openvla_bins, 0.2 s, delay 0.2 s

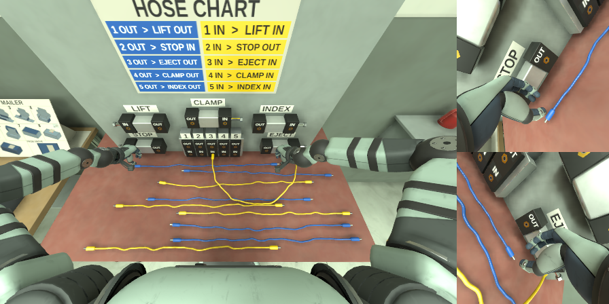R 239 34 755, 10 53 84, -21 -82 54, 21, tips 12 22 104, 20 56 105, 5 56 105, -9 34 55. L -426 35 761, -9 54 84, -13 83 -54, 21, tips 12 -22 104, 20 -56 105, 6 -57 105, -8 -33 56. Base. Head 0 54. Camera 1546, 0 -58 -81

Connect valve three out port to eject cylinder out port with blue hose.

126 134 142 127 132 136 67 128 128 128 128 128 128 128 128 128 128 128 128 120 135 141 128 124 120 67 128 128 128 128 128 128 128 128 128 128 128 128 128 128 128 128 128
